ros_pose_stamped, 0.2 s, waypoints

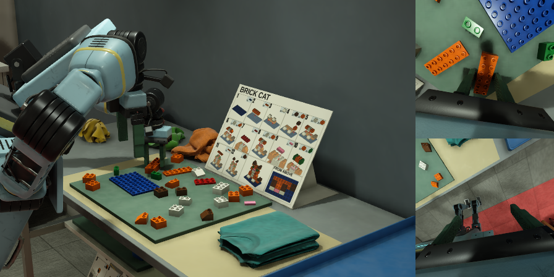R 317 -294 1139, 0 0 -100, 0 -100 0, 110. L 575 367 835, 0 0 -100, -77 64 0, 44. Base. Camera -59 -1663 1613, 36 88 -31, 92 -38 -1
right_pose: {position: {x: 0.3167, y: -0.2937, z: 1.1391}, orientation: {x: -1.000, y: 0.000, z: 0.000, w: 0.000}}
right_gripper: {position: 0.1100}
left_pose: {position: {x: 0.5748, y: 0.3668, z: 0.8346}, orientation: {x: 0.423, y: -0.906, z: 0.002, w: 0.001}}
left_gripper: {position: 0.0436}
base: {forward: 0.0000, left: 0.0000, turn_left: 0.000}

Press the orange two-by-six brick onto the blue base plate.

right_pose: {position: {x: 0.3166, y: -0.2938, z: 1.1391}, orientation: {x: -1.000, y: 0.000, z: -0.001, w: 0.000}}
left_pose: {position: {x: 0.5749, y: 0.3668, z: 0.8321}, orientation: {x: 0.423, y: -0.906, z: 0.002, w: 0.000}}
base: {forward: 0.0000, left: 0.0001, turn_left: 0.000}
